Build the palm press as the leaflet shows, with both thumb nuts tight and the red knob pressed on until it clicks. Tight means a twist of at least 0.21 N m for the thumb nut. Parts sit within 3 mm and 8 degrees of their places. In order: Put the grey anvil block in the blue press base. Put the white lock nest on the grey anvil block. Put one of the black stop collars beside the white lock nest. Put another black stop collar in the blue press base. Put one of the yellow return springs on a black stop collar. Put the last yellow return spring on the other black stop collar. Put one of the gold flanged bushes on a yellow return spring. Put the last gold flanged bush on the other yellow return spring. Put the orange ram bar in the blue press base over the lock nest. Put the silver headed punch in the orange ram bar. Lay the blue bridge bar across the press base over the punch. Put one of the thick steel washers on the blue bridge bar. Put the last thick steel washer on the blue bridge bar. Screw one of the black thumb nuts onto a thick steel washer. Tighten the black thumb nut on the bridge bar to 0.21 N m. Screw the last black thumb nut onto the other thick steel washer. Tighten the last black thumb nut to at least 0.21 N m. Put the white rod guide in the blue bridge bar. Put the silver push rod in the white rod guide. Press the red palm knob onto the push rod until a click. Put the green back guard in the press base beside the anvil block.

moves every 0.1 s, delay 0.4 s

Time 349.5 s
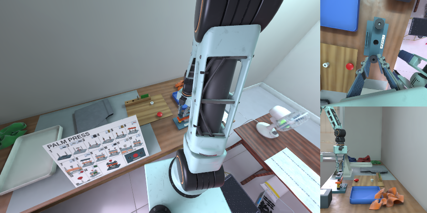C551 R541648354500600500569500428026e528508303

R500500500500539500500
R500500500500539500500
R500500500500540500500
R500500500500540500500
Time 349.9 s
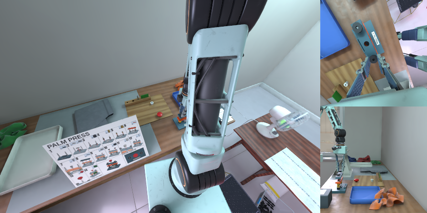C551 R540648354500600500516500401026e525508304

R500500500500539500500
R500500500500539500500
R500500500500540500500
R500500500500539500500
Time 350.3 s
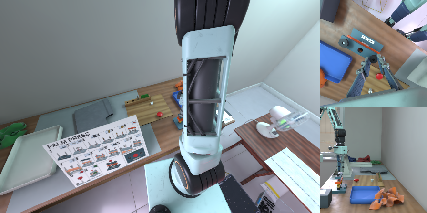C551 R539648354500600500457500410026e520509304

R500500500500539500500
R500500500500539500500
R500500500500539500500
R500500500500540500500
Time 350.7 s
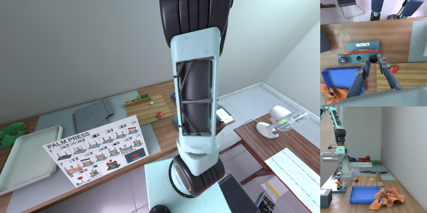C551 R538648355500600500414500449026e516510305

R500500500500532500500
R500500500500516500500
hold
hold
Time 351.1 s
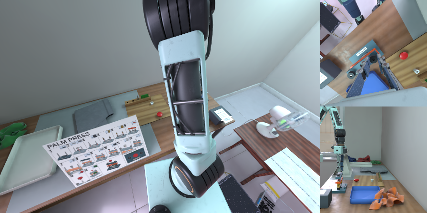C551 R538648357500600500400500506026e510512306

R500500500500500500515
hold
hold
hold
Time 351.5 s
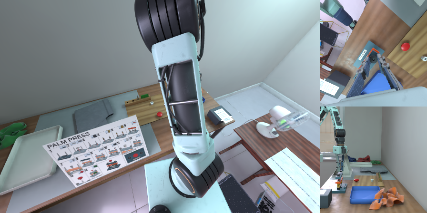C551 R538648357500600500404500528026e507513306

hold
hold
hold
hold
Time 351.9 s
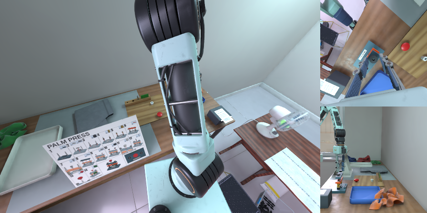C551 R538648357500600500404500528041e507513306

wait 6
R500500500500494500500
R500500500500482500500
R500500500500473500500
R500500500500470500500
R500500500500469500500
R500500500500469500500
R500500500500470500500
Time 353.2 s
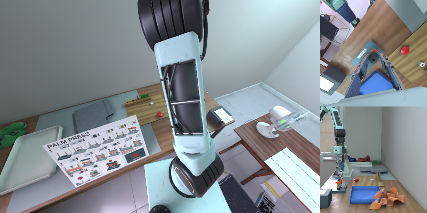C551 R538648357500600500401500516041e509512306

R500499500500469500500
R500500499500470500500
R501500500500470500500
R500500500500470500500
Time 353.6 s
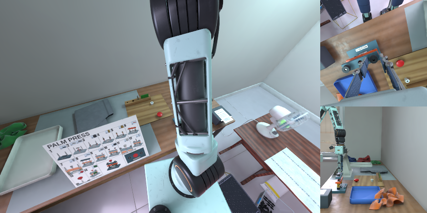C551 R538648356500600500405500470041e513511306

R500500500500469500500
R500500500500469500500
R500500500500470500500
R500500500500470500500
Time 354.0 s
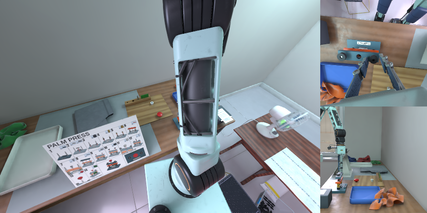C551 R538648355500600500432500427041e517510305

R500500500500470500500
R500500501500470500500
R500500500500469500500
R500500500500469500500
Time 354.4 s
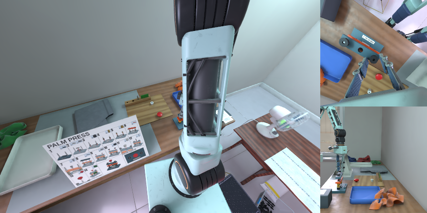C551 R539648354500600500467500406041e520509304

R500500500500469500500
R500500500499470500500
R500500500499470500500
R500500500500470500500
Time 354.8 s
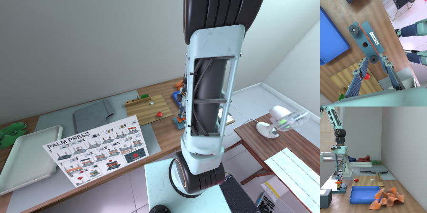C551 R540648354500600500519500402041e524509304

R500500500500470500500
R500500500500470500500
R500499500500470500500
R499499500500469500500
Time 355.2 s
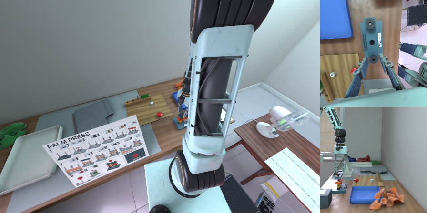C551 R541648354501600500561499421041e527508304

R499500500500475500500
R500501500500488500500
hold
hold
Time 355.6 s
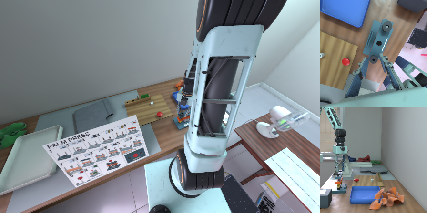C551 R542648355501600500590499456041e529508303

R501500500500500500500
hold
hold
hold
R499500500500500500460
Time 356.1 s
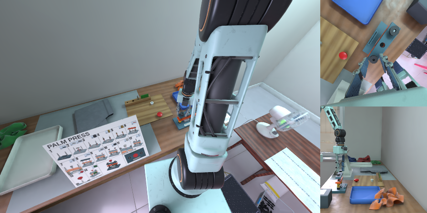C551 R542648355501600500596499472041e531508303

hold
hold
hold
hold
hold
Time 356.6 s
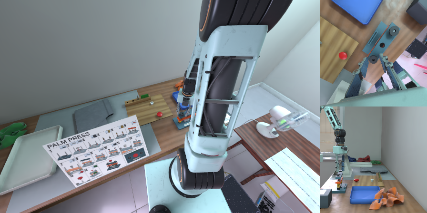C551 R543648355501600500596499472041e531508303

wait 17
R501500500500508500500
R501500500500523500500
R501500500500535500500
R500500500500539500500
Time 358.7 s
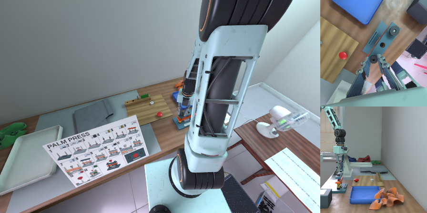C551 R542648355501600500596499472026e531508303

R500500500500539500500
R500500500500540500500
R500500500500539500500
R500500500500540500500
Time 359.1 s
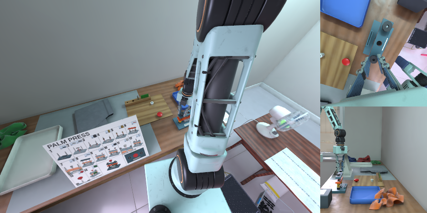C551 R542648355501600500583500444026e529508303

R500500500500540500500
R500500500500539500500
R500500500500540500500
R500500500500539500500
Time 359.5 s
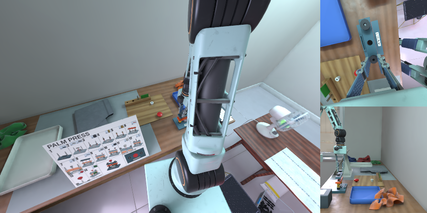C551 R541648354500600500538500407026e525508304

R500500500500539500500
R500500499500539500500
R500500499500540500500
R500500500500539500500
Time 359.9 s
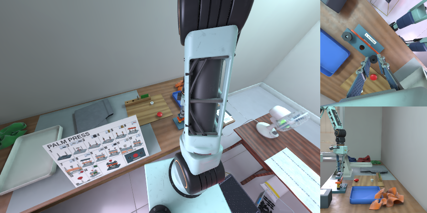C551 R539648354500600499479499402026e521509305

R500500500500539500500
R500500500500540500500
R500500500500539500500
R500500499500539500500
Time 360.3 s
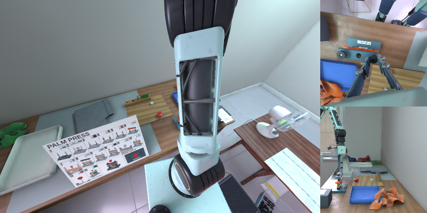C551 R538648355500600500427499432026e517510305

R500500499500539499500
R500500500500532500500
R500500500500516500500
hold
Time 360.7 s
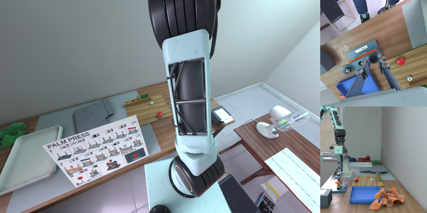C551 R538648356499600500401499484026e512512306

hold
R500500500500500500515
hold
hold
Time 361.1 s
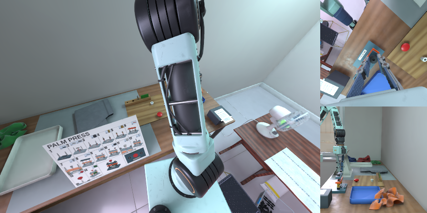C551 R538648357499600500404499527026e507513306

hold
hold
hold
hold
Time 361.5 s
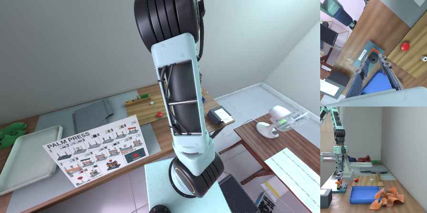C551 R538648357499600500404499528040e507513306

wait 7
R500500500500494500500
R500500500500482500500
R500500500500473500500
R500500500500469500500
R500500500500469500500
R500500500500470500500
